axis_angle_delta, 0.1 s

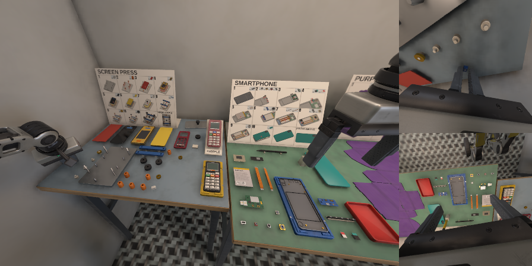R 289 -277 250, 0 0 -100, 0 100 0, 110. L 512 511 19, 32 30 -90, -68 73 0, 14. Base. Camera 127 -3 440, 80 -3 -60, -3 -100 0

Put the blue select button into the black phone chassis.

right position: 0.0 0.0 0.0
left position: 0.0 0.0 0.0; gripper: 0.8
base: 0.0 0.0 0.0
